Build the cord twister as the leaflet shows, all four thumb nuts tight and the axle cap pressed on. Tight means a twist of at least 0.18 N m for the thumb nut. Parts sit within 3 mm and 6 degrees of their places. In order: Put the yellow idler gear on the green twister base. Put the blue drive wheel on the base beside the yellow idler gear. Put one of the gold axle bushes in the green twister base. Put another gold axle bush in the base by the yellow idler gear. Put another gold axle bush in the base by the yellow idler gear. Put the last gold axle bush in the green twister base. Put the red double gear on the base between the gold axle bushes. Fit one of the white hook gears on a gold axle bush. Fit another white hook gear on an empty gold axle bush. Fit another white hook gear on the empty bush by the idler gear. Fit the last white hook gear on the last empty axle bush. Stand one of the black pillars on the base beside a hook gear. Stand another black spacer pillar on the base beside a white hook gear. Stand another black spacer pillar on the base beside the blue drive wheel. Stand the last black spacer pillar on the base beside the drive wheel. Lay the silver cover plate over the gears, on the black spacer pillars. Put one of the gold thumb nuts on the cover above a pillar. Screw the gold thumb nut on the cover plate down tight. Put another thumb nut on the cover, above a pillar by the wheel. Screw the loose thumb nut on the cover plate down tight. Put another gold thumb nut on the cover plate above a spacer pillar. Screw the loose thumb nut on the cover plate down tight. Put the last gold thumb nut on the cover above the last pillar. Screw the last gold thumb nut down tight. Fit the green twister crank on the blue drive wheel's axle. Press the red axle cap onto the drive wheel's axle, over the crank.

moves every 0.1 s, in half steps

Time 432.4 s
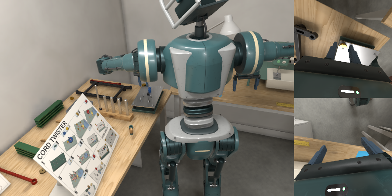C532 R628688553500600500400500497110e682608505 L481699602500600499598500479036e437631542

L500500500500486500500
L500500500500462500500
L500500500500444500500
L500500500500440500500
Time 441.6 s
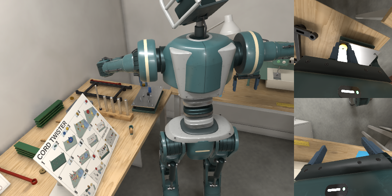C532 R628688553500600500400500497110e682608505 L481699601500600499598500479024e438634541

hold
hold
hold
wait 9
L500500500500486500500
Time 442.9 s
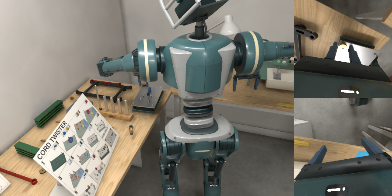C532 R628688553500600500400500497110e682608505 L481699601500600499598500479036e438634541

L500500500500462500500
L500500500500444500500
L500500500500440500500
L500500500500440500500
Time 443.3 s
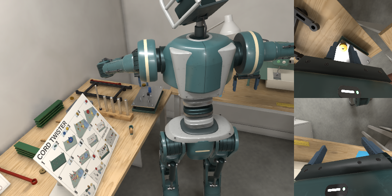C532 R628688553500600500400500497110e682608505 L481699601500600499599500515036e438635541

L501500499500440500500
L500500500500440500500
L500500500499440499500
L500500500499440499500
